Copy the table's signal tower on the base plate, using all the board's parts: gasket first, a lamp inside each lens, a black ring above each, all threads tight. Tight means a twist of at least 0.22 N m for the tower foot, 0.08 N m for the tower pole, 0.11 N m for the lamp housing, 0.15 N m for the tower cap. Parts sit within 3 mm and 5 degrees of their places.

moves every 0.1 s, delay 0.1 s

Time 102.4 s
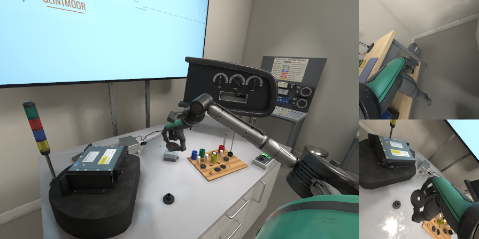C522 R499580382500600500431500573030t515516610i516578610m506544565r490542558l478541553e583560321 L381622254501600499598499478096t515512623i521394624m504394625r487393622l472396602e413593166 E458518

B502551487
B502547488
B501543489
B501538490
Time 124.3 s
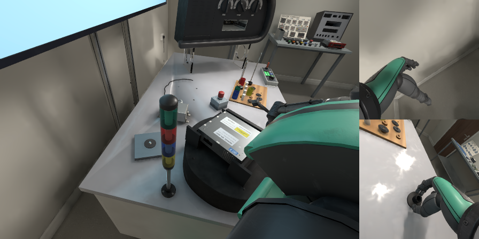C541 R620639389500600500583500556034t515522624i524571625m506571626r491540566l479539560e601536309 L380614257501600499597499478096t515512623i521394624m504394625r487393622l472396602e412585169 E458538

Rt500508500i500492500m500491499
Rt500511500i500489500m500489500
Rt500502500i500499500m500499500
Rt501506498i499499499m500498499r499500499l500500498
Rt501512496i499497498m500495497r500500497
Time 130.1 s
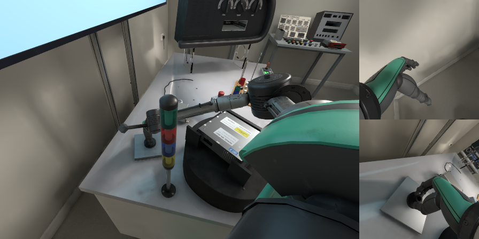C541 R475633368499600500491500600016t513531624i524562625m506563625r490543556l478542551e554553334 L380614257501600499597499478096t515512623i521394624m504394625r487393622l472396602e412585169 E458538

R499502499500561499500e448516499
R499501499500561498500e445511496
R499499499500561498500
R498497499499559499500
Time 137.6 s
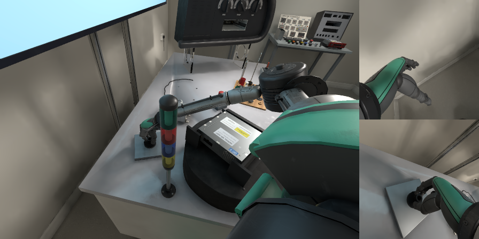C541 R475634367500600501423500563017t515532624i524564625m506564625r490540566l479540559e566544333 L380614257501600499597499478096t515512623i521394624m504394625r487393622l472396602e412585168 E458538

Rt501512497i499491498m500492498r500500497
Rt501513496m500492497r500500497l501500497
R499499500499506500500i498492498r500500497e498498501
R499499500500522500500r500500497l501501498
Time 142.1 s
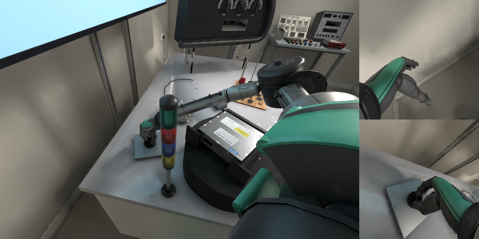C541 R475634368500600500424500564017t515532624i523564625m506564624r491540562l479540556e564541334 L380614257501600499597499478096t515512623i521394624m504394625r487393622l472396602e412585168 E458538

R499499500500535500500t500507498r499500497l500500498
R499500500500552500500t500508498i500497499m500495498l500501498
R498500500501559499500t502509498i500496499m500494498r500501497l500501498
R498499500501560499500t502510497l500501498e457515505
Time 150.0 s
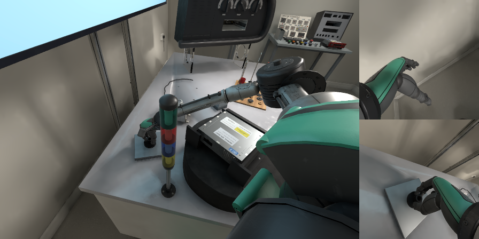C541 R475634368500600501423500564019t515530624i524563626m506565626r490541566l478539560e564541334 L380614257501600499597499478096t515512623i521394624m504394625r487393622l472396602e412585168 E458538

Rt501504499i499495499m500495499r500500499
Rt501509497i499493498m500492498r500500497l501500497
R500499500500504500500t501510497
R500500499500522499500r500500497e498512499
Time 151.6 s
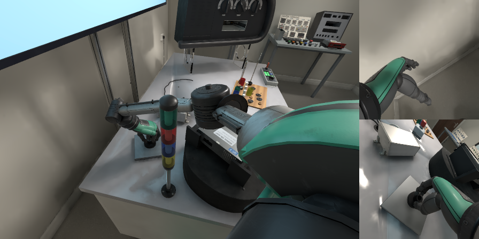C541 R474634369500600500594500534017t513531624i525562625m506565626r490541557l478541552e524558331 L380614257501600499597499478096t515512623i521394624m504394625r487393622l472396602e412585168 E458538

R498499499t501498500i500501500m500501499
R498499499500500500500t501497500i500502500m500501500
Rt501495500i500505500m500503500r500499501
Ri499506500r500500502l500500503
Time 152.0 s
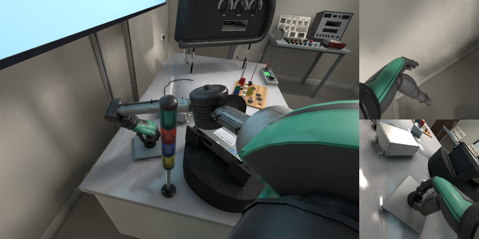C541 R474634368500600500594500534024t514528624i525565626m506569626r490541558l478541552e524558331 L380614257501600499597499478096t515512623i521394624m504394625r487393622l472396602e412585169 E458538

Rt501497501m500501499r500500502
Ri499501500r500499505l500499502
Rl500500502
Rm500499500r500500504
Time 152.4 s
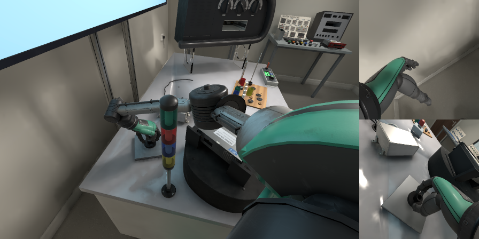C541 R474634368500600500594500534030t515525625i524569626m506570625r490540563l478540556e524558331 L380614257501600499597499478096t515512623i521394624m504394625r487393622l472396602e412585169 E458538

Rr500500502l500500502
Rr500500502
Rl501499503
R501500500500498500500
R501500500500479500500e515492507
R501500499500457500500
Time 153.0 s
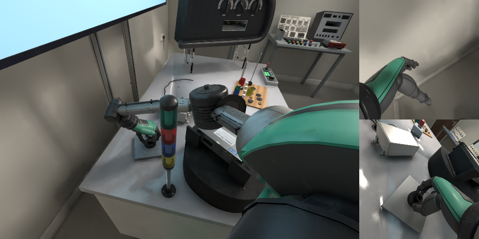C541 R474634368500600500593500537029t515525625i523569625m506569625r490540566l479539559e526557332 L380614257501600499597499478096t515512623i521394624m504394625r487393622l472396602e412585169 E458538

R501499499500443500500
R502499498499440501500e547483510
R502500498499440501500
R502500498500440501500
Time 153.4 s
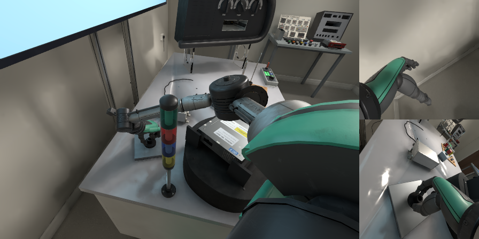C541 R474634368501600500540500592029t515525625i523569625m506569625r490540566l479539560e544550336 L380614257501600499597499478096t515512623i521394624m504394625r487393622l472396602e412585169 E458538

R502500499500440501500e548484498
R502499500500440501500t500503500i500497500m500498500
R502499501499442501500t500506500i500495500m500495500
R502500501499445501500t500506500i500495500m500495500e524485496
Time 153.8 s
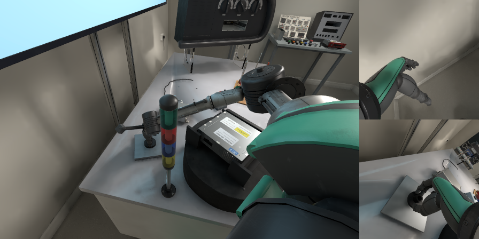C541 R475634367501600500458500591026t515526625i523567626m506568625r490540566l479539560e561545334 L380614257501600499597499478096t515512623i521394624m504394625r487393622l472396602e412585169 E458538

R501499502500461501500t500505500i500495500m500495500
R500498502500482502500i500499500m501499500
Rt500504499i500497499m500498499l500500499
R500499500500500501500t501509497i499496498m500496498r500500498l500500497
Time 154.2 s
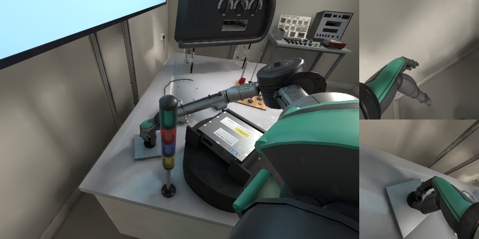C541 R475634368501600500422500563018t515531625i524564626m506564626r490540566l479539560e564542334 L380614257501600499597499478096t515512623i521394624m504394625r487393622l472396602e412585168 E458538

Rt501510497r500500497
R499499500500501500500t501510497i499495499m500494498l501500497
R499499500500516500500t500510497r500500497e500509499
R499499500500537499500r500500497l501501498
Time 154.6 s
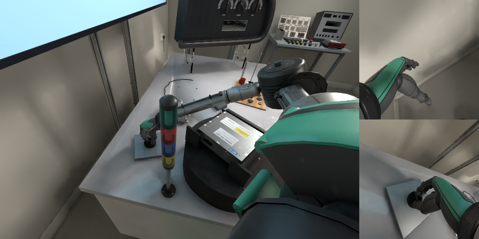C541 R475634368500600500424500565016t515532624i523563625m506564625r491540563l479539556e564543334 L380614257501600499597499478096t515512623i521394624m504394625r487393622l472396602e412585168 E458538

R499499500500553500500t501511497i500495499m500494498l500500498
R498499500501559500500t503512496i499494498m500493497r500500497l500500498
R498499500501561499500t503513496i499494498m500492497l500500498
R498499501501561499500t504514496r499501497l500501498e450516503
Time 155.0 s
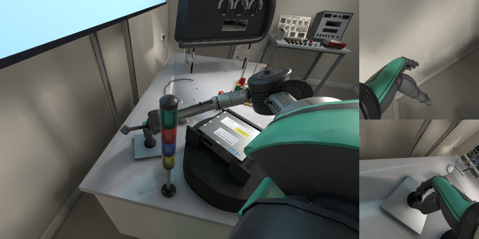C541 R475634368500600500485500599016t514532624i524562625m506564625r491540559l479540554e554550335 L380614257501600499597499478096t515512623i521394624m504394625r487393622l472396602e412585169 E458538

R498499501501561499500
R498499501500561499500l500501499e447513496
R498499501500561499500r500501499l500501499
R497499501500560499500e449511489
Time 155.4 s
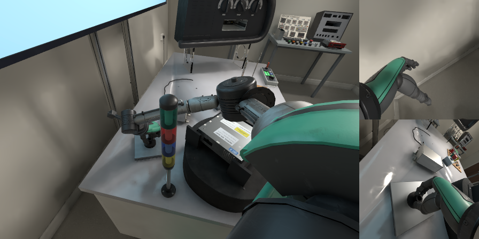C541 R474634368499600500565501576016t514532624i524561625m506564625r490541557l478541552e534556334 L380614257501600499597499478096t515512623i521394624m504394625r487393622l472396602e412585169 E458538

R498499500500546499500t502507498i500498499m500496498
R498499500500523499500t500499500i500499500m500499500r500499501l500499501
R498499500500507500500t500498500i500501500m500500499
Rt501497500m500501500
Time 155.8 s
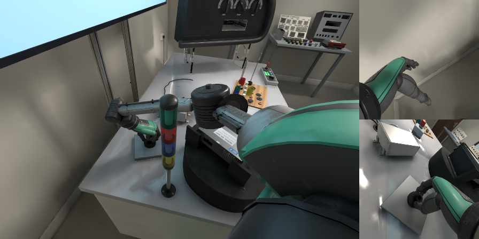C541 R474634368501600500594500534018t513532624i524563625m506566626r490540557l478541552e524558331 L381614257501600499597499478096t515512623i521394624m504394625r487393622l472396602e412585168 E458538

Rt501497500i500502499m500501499
Rt500496500i500503499m500502499
Rt501495500i499505500m500503499r500500503l501499502
Rl501499504
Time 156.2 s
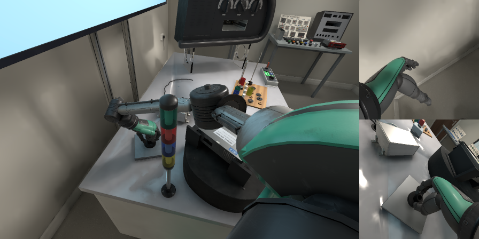C541 R474634368500600500594500534025t513528624i524566625m506569625r490540558l478541552e524558331 L380614257501600499597499478096t515512623i521394624m504394625r487393622l472396602e412585168 E458538

Rr500499503l500499503
Rr500501504
Rm500499500l500500502
Rm500498500r500501503
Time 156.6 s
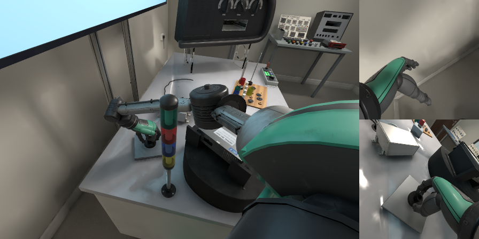C541 R474634368500600500594500534030t514525624i523569625m506571625r490540563l478539556e524558331 L380614257501600499597499478096t515512623i521394624m504394625r487393622l472396602e412585169 E458538

Rr500500502
Rr500500502l500500502
hold
R501500500500485500500r500500501
R501500499500463500500l501500501
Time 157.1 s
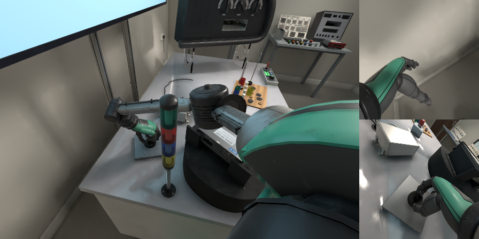C541 R474634368500600500592500540030t514525624i523569625m506569625r490541566l478539559e525558331 L381614257501600499597499478096t515512623i521394624m504394625r487393622l472396602e412585168 E458538

R502499499500446500500e541486512
R502499498500441500500
R502499498500440500500
R502500498499440501500e549483503
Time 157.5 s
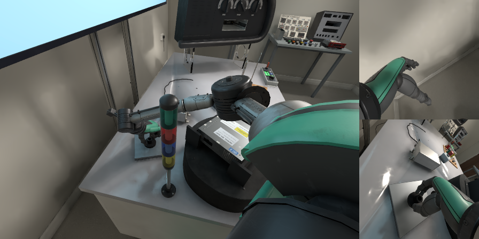C541 R474634368501600500536499593029t514525624i523569625m506569625r490540566l479539559e543552335 L380614257501600499597499478096t515512623i521394624m504394625r487393622l472396602e412585169 E458538

R501500499499440501500
R502500500499440501500
R502500500500442501500t501505500i500495500m500494500e538486495
R502499501500444501500t501510500i500490500m500490500
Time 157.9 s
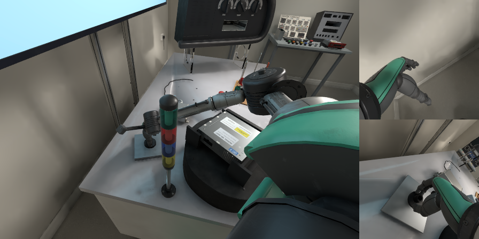C541 R475634367502600500455501589027t515526624i523568625m506567625r490540566l479539560e560546334 L380614257501600499597499478096t515512623i521394624m504394625r487393622l472396602e412585169 E458538

R501498501500455502500t501504500i500499500m500499500r500500499e515484498
R501499502500475502500t501506498i500499499m500498498r500500497l500500498
R500499501t500509496i499497498m500496497
Rt500507498i500498499m500496498r500500497l501500497
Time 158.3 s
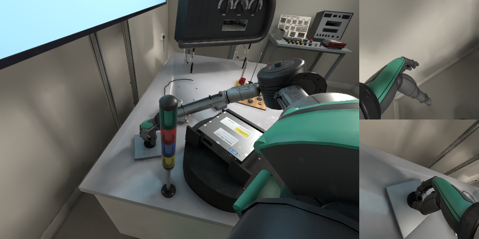C541 R475634367500600501422500563018t516532623i523564625m506565625r490540564l479539558e564542334 L380614257501600499597499478096t515512623i521394624m504394625r487393622l472396602e412585168 E458538

Ri500497500m500495499r500500497
Rr500500497l501500498
R500499500500508500500r500500497l500500498
R499499500500523500500t500507498i499497499r500500497l500500498e493503502
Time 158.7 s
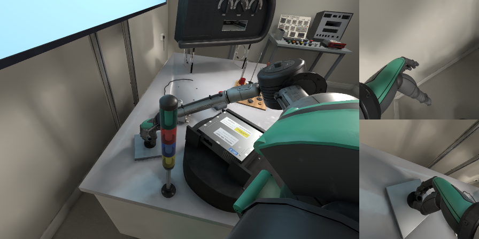C541 R475634368500600500425500566017t516531624i524563625m506564625r490540560l479539555e564542334 L380614257501600499597499478096t515512623i521394624m504394625r487393622l472396602e412585168 E458538

R499499499500537500500
R498499500500546500500t500508498r500501497l500501498
R498499500500554499500t501509498i500497499m500494498l500501498
R498499500500558499500t502511497i500496499r499501498e456512505
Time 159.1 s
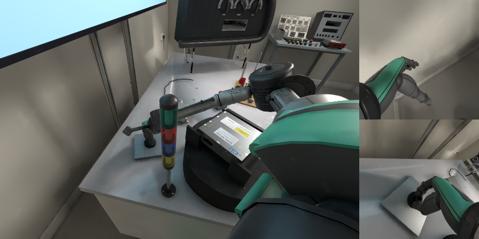C541 R475634368500600500476500597017t514531624i523562625m507564625r491541557l479540552e557546335 L380614257501600499597499478096t515512623i521394624m504394625r487393622l472396602e412585168 E458538

R498500500501560499500t503513497m499493498r499501499l500501499
R498499501501560499500i499496499
R498499501500561499500r500502499l500501499e449516495
R498500501499561499500t504513496i499496499
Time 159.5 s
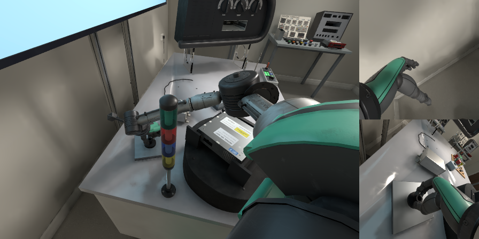C541 R474634368499600500556500583016t514532624i523562625m506564625r490542556l478541551e538552335 L380614257501600499597499478096t515512623i521394624m504394625r487393622l472396602e412585169 E458538

R498499501500560499500t504512497
R499500500500545499500t502506499i500498500m500496499
R499500499499523499500t500499500i500500499m500499500r500499500
Rt500498500i500501500m500500499
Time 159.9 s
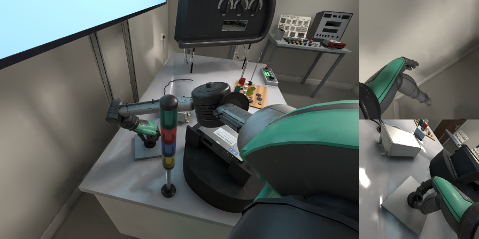C541 R474634368500600500594500535017t513532624i524563625m506565626r490543556l478542551e524557331 L380614257501600499597499478096t515512623i521394624m504394625r487393622l472396602e412585169 E458538

R499500499t500498500i500501500m500501499
Rt500497500i500502500m500502499
Rt500496500i500503500m500502500
Ri500503500m500503500
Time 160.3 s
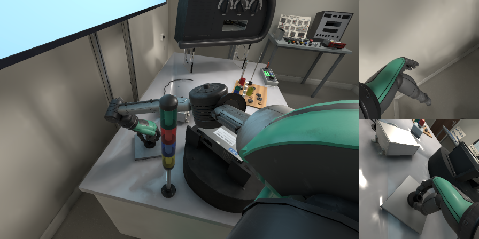C541 R474634368500600499594500534024t513528624i524566625m506568625r490542556l478542551e523558331 L380614257501600499597499478096t515512623i521394624m504394625r487393622l472396602e412585168 E458538

Ri499503500m500502500
Ri500501500m500501500
Rt501498500m500499500r500499504l500498504
Rr500499503l500499503
Rt501498500r500499507l501498506
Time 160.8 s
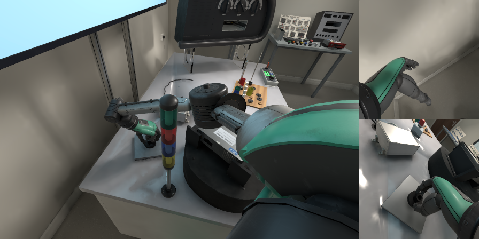C541 R474634368500600499594500534028t514526624i524568625m506569626r490541558l478540553e523558331 L380614257501600499597499478096t515512623i521394624m504394625r487393622l472396602e412585169 E458538

Ri500501500
Rr500500503l500500503
Rr500500502l500500502
R500499500500486500500m501500500r500500502l500500502e510493505
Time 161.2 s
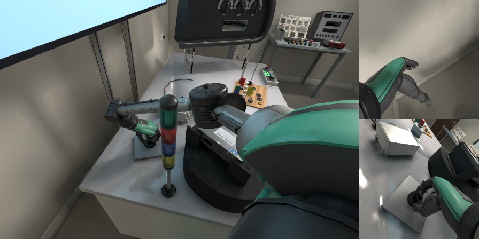C541 R474634368500600499594500534029t514525624i524569625m506569625r490541563l478539558e524558331 L380614257501600499597499478096t515512623i521394624m504394625r487393622l472396602e412585169 E458538

R500499500500463501500
R501500499500446501500r500500501
R502500498500441500500e546483510
R502500498500440500500
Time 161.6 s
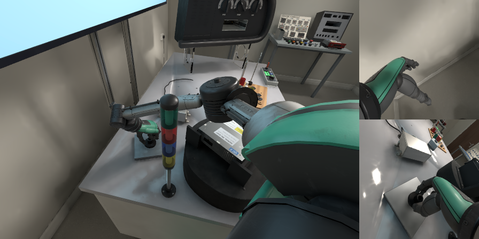C541 R474634368500600500563500577029t514525624i524569625m507569626r490541565l478539560e537552335 L381614257501600499597499478096t515512623i521394624m504394625r487393622l472396602e412585168 E458538

R502499498500440501500r500500501
R502500499499440501500e548483500
R501499500499441501500m500499500
R501499500500443501500t501505501i500495501m500494500
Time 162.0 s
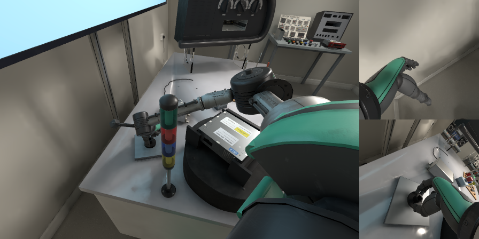C541 R475634368501600500484500599029t514525624i524569625m507569626r490541566l478539560e556545335 L380614257501600499597499478096t515512623i521394624m504394625r487393622l472396602e412585169 E458538

R502500500500446501500t501510501i500490501
R502499501500455501500t501505500i500495500m500494500e517488497
R501499501500474502500t500505499i500495499m500500499
Rt500504498i499495498m500496498r500500499
